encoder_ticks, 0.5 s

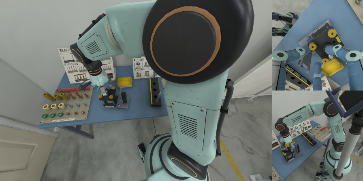R joints -29 13 99 -4 61 34, 405 222 1079, 0 0 -100, 100 -6 0, 38, tips 0 -27 147, 23 13 147, -24 14 146. Torso joints 280. Base. Head -24 54. Camera 39 181 1520, 53 -24 -81, -41 -91 0
1717,2198,3175,2000,2747,2439,38,0,-27,147,23,13,147,-24,14,146,280,0,0,2048,1775,2666

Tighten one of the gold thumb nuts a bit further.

1696,2239,3115,2002,2766,2679,39,0,-28,146,24,13,146,-24,14,146,280,0,0,2048,1775,2666
